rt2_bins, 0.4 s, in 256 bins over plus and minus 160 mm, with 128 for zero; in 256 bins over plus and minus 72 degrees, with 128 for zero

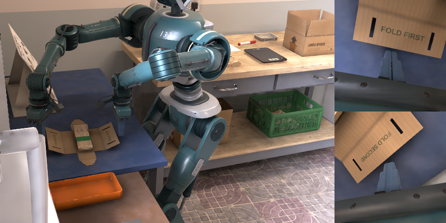R 575 -54 39, 0 0 -100, 77 63 0, 0. L 315 66 30, 0 -1 -100, -37 -93 1, 0. Base. Camera 1181 1336 888, -58 -68 -44, -78 63 6

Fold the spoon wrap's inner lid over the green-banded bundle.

0 109 103 156 128 127 88 139 133 140 120 128 128 128 243 128 128 128
